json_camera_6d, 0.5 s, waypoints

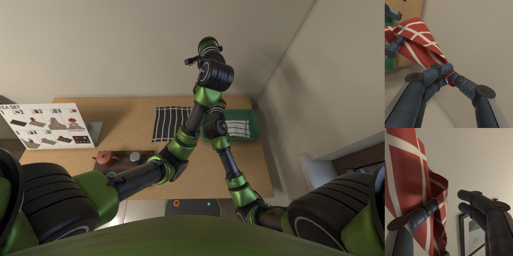R 45 -192 723, -49 -75 45, -87 43 -24, 28, tips 0 -23 146, 12 22 147, -12 22 146. L 65 -286 595, 9 -35 93, -27 -91 -32, 0, tips 0 3 144, 12 -2 145, -12 -3 148. Base. Camera 1655, 0 -48 -88
{"right": {"position": [0.045, -0.192, 0.723], "rotation": [0.013, 0.508, 0.861, -0.872, 0.427, -0.239], "gripper": 0.028, "thumb": [0.000, -0.023, 0.146], "index": [0.012, 0.022, 0.147], "middle": [-0.012, 0.022, 0.146]}, "left": {"position": [0.065, -0.286, 0.595], "rotation": [-0.958, 0.221, 0.180, -0.270, -0.909, -0.317], "gripper": 0.000, "thumb": [0.000, 0.003, 0.144], "index": [0.012, -0.002, 0.145], "middle": [-0.012, -0.003, 0.148]}, "base": [0.000, 0.000, 0.000]}

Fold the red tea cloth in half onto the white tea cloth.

{"right": {"position": [0.043, -0.192, 0.724], "rotation": [0.013, 0.509, 0.861, -0.872, 0.427, -0.239], "gripper": 0.028, "thumb": [0.000, -0.024, 0.146], "index": [0.012, 0.023, 0.147], "middle": [-0.012, 0.022, 0.146]}, "left": {"position": [0.066, -0.286, 0.596], "rotation": [-0.959, 0.220, 0.180, -0.268, -0.910, -0.317], "gripper": 0.000, "thumb": [0.000, -0.025, 0.125], "index": [0.012, 0.020, 0.132], "middle": [-0.012, 0.023, 0.132]}, "base": [0.000, 0.000, 0.000]}
